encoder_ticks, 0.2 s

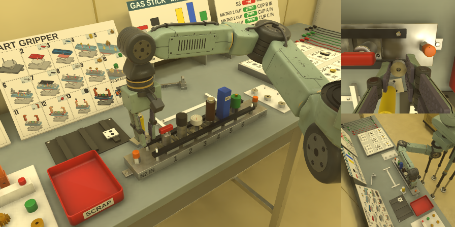R joints 33 101 -77 113 106 -97 84, 620 186 77, 0 0 -100, 2 100 0, 22. Torso joints 614. Base. Camera 96 460 526, 69 -47 -55, -58 -81 -4
2421,3201,1168,3335,3249,943,3001,22,614,0,0,2048

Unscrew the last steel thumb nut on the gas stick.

2412,3169,1184,3336,3226,915,2680,13,615,0,0,2048
